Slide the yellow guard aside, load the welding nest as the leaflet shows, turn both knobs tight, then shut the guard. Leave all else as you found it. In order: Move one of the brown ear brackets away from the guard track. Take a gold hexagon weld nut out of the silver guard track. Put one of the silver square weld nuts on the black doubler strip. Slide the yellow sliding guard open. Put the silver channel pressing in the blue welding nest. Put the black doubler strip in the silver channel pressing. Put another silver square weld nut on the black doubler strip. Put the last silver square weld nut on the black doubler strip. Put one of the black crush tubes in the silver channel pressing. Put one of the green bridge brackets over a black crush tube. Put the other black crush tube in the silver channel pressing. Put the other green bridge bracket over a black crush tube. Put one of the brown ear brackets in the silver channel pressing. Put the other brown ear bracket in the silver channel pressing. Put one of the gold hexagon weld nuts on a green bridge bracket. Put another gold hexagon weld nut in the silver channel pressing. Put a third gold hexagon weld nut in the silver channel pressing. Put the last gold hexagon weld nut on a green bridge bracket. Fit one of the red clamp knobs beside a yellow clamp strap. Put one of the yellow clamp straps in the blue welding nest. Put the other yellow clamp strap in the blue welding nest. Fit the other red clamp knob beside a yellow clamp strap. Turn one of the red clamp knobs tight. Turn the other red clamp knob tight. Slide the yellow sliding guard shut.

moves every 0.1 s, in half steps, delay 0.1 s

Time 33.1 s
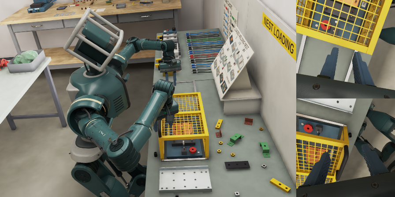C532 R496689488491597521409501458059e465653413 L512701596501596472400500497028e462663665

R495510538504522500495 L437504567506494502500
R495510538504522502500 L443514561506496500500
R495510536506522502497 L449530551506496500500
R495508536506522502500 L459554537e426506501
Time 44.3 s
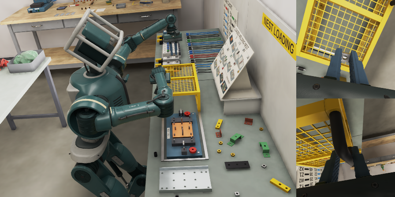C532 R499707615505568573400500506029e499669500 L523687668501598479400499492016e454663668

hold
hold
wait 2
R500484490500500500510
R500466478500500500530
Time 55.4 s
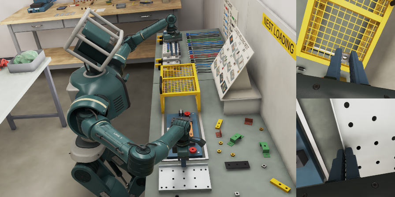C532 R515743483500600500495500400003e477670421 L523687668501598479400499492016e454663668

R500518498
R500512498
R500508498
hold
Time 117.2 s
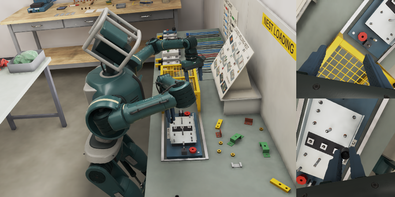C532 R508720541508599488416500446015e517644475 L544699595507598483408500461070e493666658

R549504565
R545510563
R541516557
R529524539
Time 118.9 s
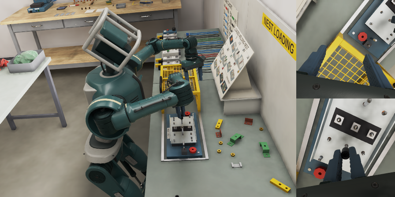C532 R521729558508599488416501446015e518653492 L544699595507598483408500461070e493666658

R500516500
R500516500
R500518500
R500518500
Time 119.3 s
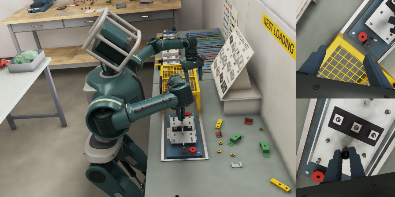C532 R521732558508599488416501446015e518655493 L544699595507598483408500461070e493666658

R500518500
R498516500
R498510500
R500504500
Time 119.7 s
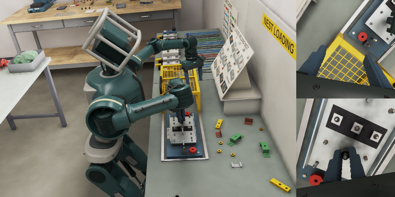C532 R521736558508599488416501446015e518657493 L544699595507598483408500461070e493666658

hold
hold
R500500498500500500514
R500502500500500500511
hold
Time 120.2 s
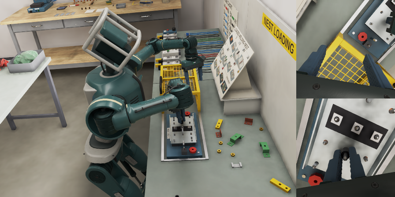C532 R521737558508599488416501446017e518657493 L544699595507598483408500461070e493666658

hold
hold
R500480500 L506500488500498500500
R500460500 L512502474500496500500
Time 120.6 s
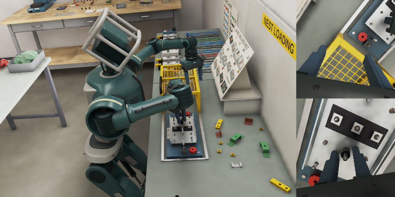C532 R521737558508599488416501446026e518657494 L544699595507598483408500461070e493666658

R498442494500498500500 L521502458500494500500
R496438482500498500504 L525502448500492500503e549496469
R495448456500494500500 L527502445500492500500
R491470432500490502500 L527504445500492500500
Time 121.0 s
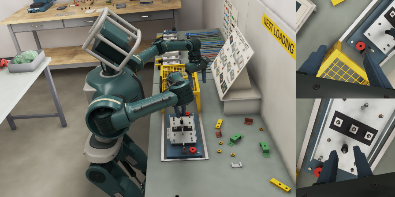C532 R521725556509599489417501445030e518651490 L549699586507598484410499457073e500666654

R490486416500488502500 L529510445500492500496
R490490410498488500500 L531512445500492500500
R488492408498488500500 L529516447500492498500
R488494406500488500500 L529520449500492498500
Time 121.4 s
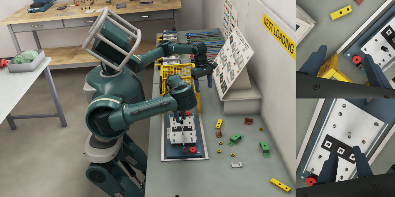C532 R519722538509599489422501438030e518647474 L555701575508598484412499452069e510667646

R488494406500488500500 L529522449500492500500
R488494408498488502500e474486409 L527520449500492500500
R488496410498488502500 L527520449500492500500e531504459
R488496410500488500500 L529522449498494498500
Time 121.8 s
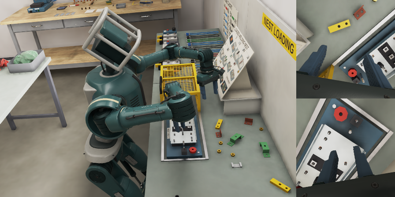C532 R516720519510599490428500431030e515644455 L561706564509599485415500447069e518668637

R486498412500490500500 L529522449500494498500
R482502412498492500500 L527522449500492500500
R482508412498494502500 L529520449500492500500
R482512412 L529520449500492500500
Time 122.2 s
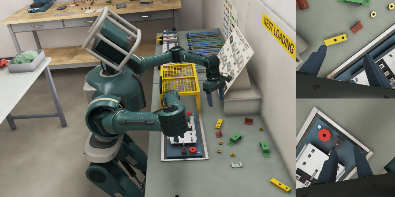C532 R513720500511599491433501426030e506644436 L567710553509598485418499442069e524670627

R482514412 L529522449500492500500
R482514412e419516422 L529524449500492498500
R484516412 L527528453500494498500e517504452
R484518412 L525532456498496498500
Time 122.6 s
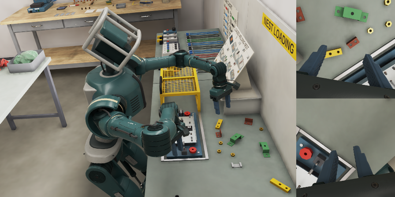C532 R510723484510599491433500425030e491647418 L572715544510599486421500438069e529672616

R486516408 L525536462
R484518408 L523548464500498500500
R484516406 L523548466
R482518410 L521550470
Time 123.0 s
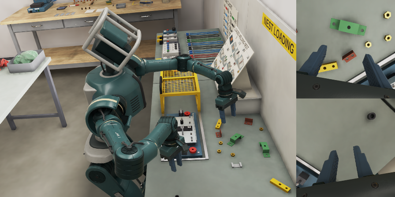C532 R507726465510599491433500425030e470654404 L577722536511598486423500437069e532674607

R484530420 L521552472
R487542434 L518552474
R493544450 L516542478
R497538466 L512532482
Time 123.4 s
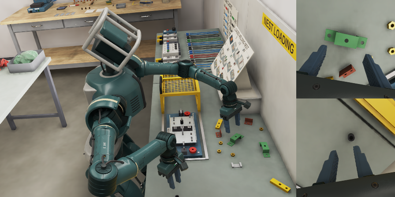C532 R504734447510599491433500426030e449663398 L582734529511598486423500436069e532679599

R498522482 L506516490
hold
R500500500
hold
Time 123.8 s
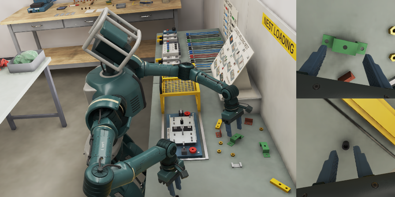C532 R503738444510599491433500425030e445665398 L583737527511598486423500436069e532681595

L500502500
R502506498 L502506500
R502512498 L502512500
R504522496500500498500 L504518496
R504528496 L504526496
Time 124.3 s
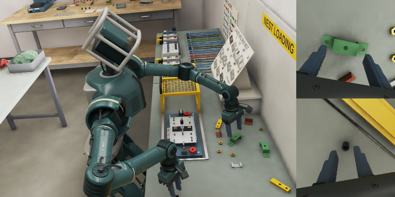C532 R504739443510599491433500426030e445665398 L584738528511598486423500436069e532682595

R502530496 L506528496
R502528498 L504528496
R502526498 L504522496
R500520498 L502516498
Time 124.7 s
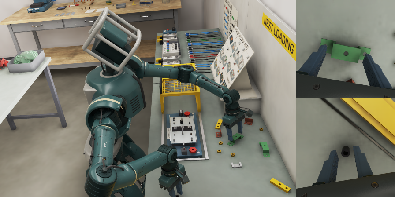C532 R504745443511599491433500425030e447666398 L585744527511598486423500436069e532684593

R500510500 L502508500
L500502500
hold
hold
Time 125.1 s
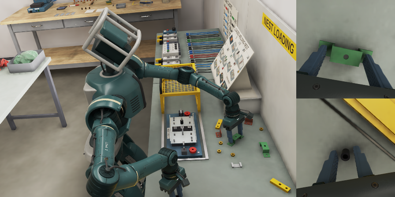C532 R504747442511599491433500426030e448666398 L585746526511598486423500436069e532685592

hold
R500500500500500500470 L500500500500500500460
L500500500500500500460
L500500500500500500460
L500500500500500500460
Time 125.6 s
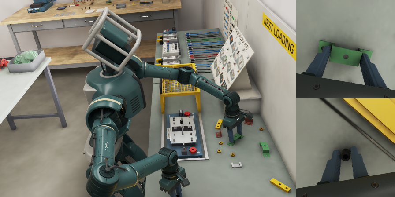C532 R504747442511599491433501426016e448666398 L585746526511598486423500436052e532685592

L500500500500500500490
L500500500500500500490
L500500500500500500490
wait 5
R500484504 L500490500e502488502
R500466510 L498478500
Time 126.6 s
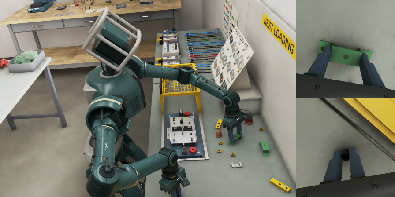C532 R504747442511599491433500426014e448666398 L585746526511598486423500436052e532685592

R500444516 L498462500
R502434520 L496454502
R505434532 L494450506
R507442544 L492454510500502500500
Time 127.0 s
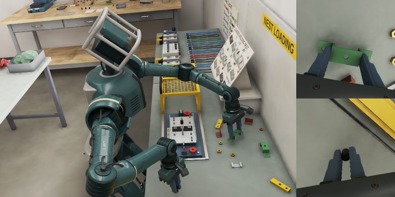C532 R505735446511599491433501426014e447664398 L584738526511598486423500436052e532681593

R511458558e566482509 L488462518500508500500
R515472566 L484464524500514500500
R517482574 L481466532500516502500
R517484576 L479468534500518502500
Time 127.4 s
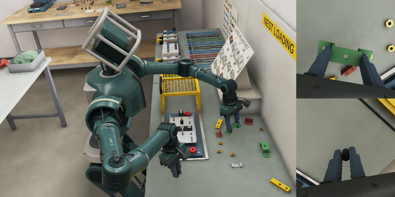C532 R506728457511599491433500426014e460661400 L582731530511598486420500441052e532678599

R517484578 L477470536500518500500
R516484578e593470548 L477470534500516500500e493482544
R516484578 L477470534500516500500
R515482576 L477474534500518502500
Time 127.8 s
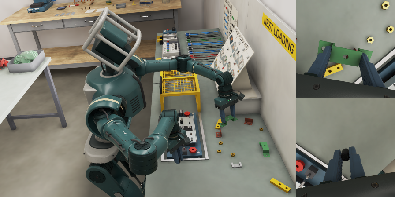C532 R510724475511599490433500426014e480655408 L577724538509598484412500452052e531675608

R515482576 L477476536500518500500
R515484578 L477480536500518500500
R516486580 L475482536500520500500
R516490580 L473486533500520502500
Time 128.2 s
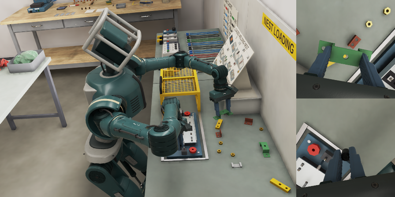C532 R513721489511599490433500426014e496651421 L572719544507598483407500462052e529673617

R514496580e557488575 L473490533500520500500
R512500580 L473492531500522500500
R510504580 L475494532500522500500
R511506578 L475494532502522502500
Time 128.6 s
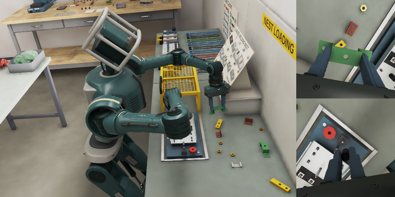C532 R516720508511599490433500426014e509648438 L566717552504598482402500479052e526673624

R510506578 L475492532502522500500
R512506580 L475490532500522500500
R513512578 L473492531500522500500
R515518572 L475492532500520502500
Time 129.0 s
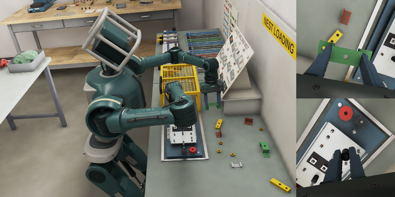C532 R518721524511599490433500426014e516650454 L561715558501598482400500495052e522672631

R511524552 L480492526500516500500
R507528530 L486494520500512500500
R504520510 L492498510
R502508502
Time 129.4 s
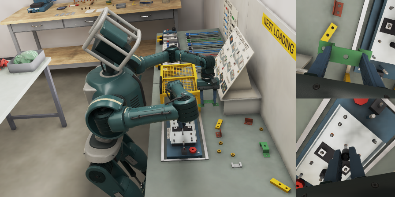C532 R520726534511599491433500426014e519654466 L557714563499598482400500506052e519672636

hold
hold
R498502500
R498504500 L500498500500502500500
R498506502
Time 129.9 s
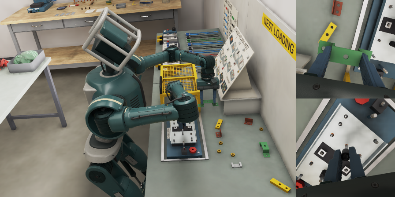C532 R520727534511599491433501426014e519654466 L557714563499598482400500506052e518672636

R500510502 L500500500500500500500
R500514502 L500500500
R500514500
R498516500e500500502
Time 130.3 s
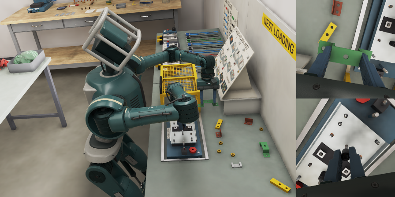C532 R520729534511599491433500426014e520655467 L557714563499598482400500506052e518672636

R498516500
R498516500
R498516502
R498518502
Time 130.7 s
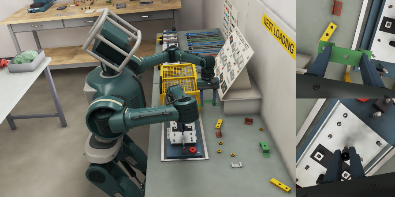C532 R520733534511599491433501426014e520656468 L557714563499598482400500506052e518672636

R498518500
R498518500
R498518500
R498512500
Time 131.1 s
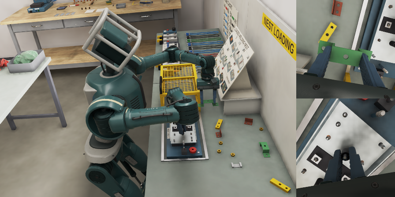C532 R520736534511599491433501426014e520658468 L557714563499598482400500506052e518672636

hold
hold
R498500500500500500515
R498502500500500500512
hold
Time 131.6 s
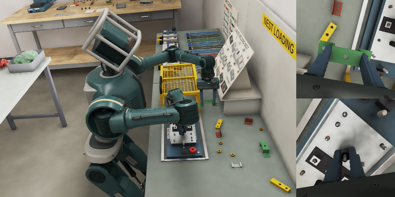C532 R520737534511599491433501426014e520659468 L557714563499598482400500506052e518672636

hold
hold
hold
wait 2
R502484500 L494500500
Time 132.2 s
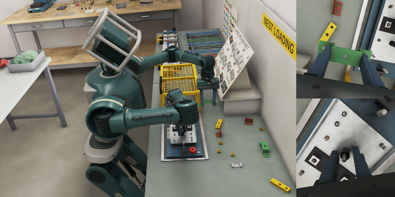C532 R520738534511599491433501426026e520659468 L557714563499598482400500506052e518672636

R502464500 L486500502
R504446496 L476498504
R510440490500498500506 L470498503e490492514
R524448476498492496500 L468500501
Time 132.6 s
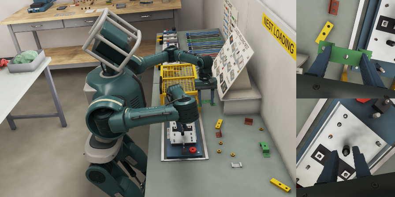C532 R520731534511599491433501426026e519656467 L554714564499598482400500506052e517672637

R539462463496486494511 L470502499
R549478451494482492500 L470504497
R557488443494480490507 L468504497
R559492441494478490500 L468504495
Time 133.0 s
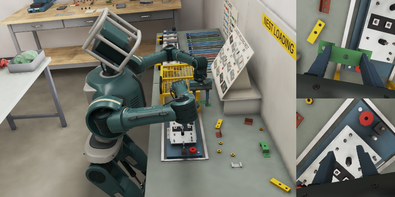C532 R529722526517598490442502419044e517650460 L547715564499598482400500506052e515672640

R561492443494478490507 L468504495
R561492443492480490500 L468504493
R561492443492480488508 L468506493
R561490443494480488500 L470506491
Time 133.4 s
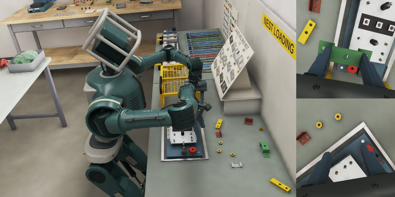C532 R542721514526596489455501411058e514649450 L540716562499598482400500506052e514672641

R561492443494480490506 L470506491
R563494449494480490500 L470506493
R567500461494480490500e490498482 L468508493
R570508479496484490500 L470506493
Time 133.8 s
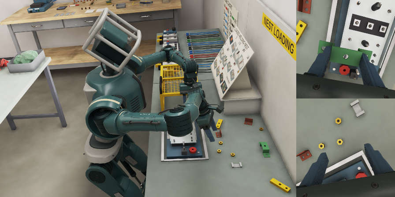C532 R555719503535593490469501405068e510649441 L534717561499598483400500506052e514673642

R576514493496488490500 L470506493
R578520503498490492500 L472506495
R580522508498492492500 L470506495
R580524508498492490500 L472508495
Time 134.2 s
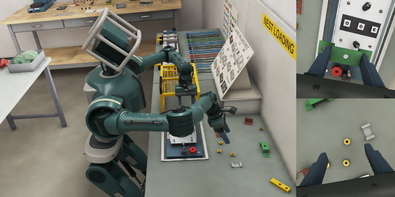C532 R571723502541591491477501403068e512651443 L528718560499598482400500506052e513674642

R580524508498490490500 L474512495
R578522509498490490500 L476516496
R578520509500490490500 L480520494
R578522509500490490500 L484524494
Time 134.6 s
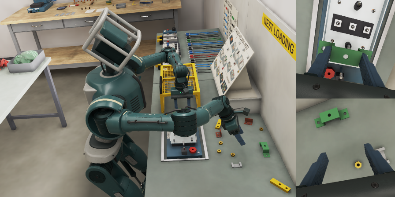C532 R587727503547588492484500401068e516657450 L522721558499598483400500506052e513675642

R578526507498490492500 L490528496
R574532509498492492500 L494530498
R568536507 L496530500
R552536505 L498524498
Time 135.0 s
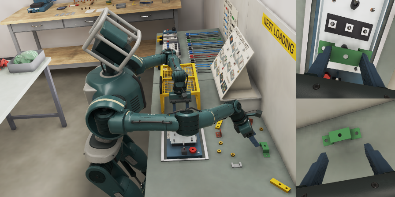C532 R603733505552585495490500400068e519664459 L521727558499598483400500506052e513678642

R536530505 L500516498
R518518504 L500508500
hold
L500500500
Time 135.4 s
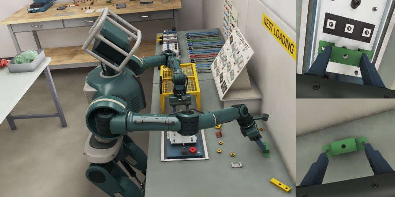C532 R610739505553585495490500400068e520671468 L520730558499598482400500506052e512680642

hold
L500500500
R504504502500498500500 L502500500
R506508502 L504500502
R508512502 L504504500
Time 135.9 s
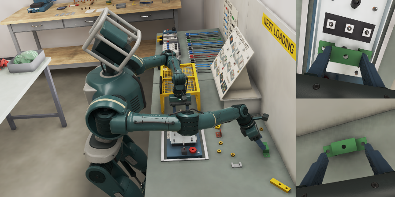C532 R610739505553585495491500400068e520672469 L521731557499598482400500506052e512680642

R508512502 L502506500
R508512502 L500510500
R508512500 L500510502
R508512500 L500510500500498500500e498498502
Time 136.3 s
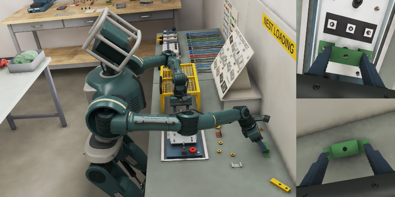C532 R611741506553585495491500400068e520674472 L521731558499598482400500506052e512681642

R508512502 L500510500
R508510502 L500512500
R506512502 L500512500
R508512500 L500510500
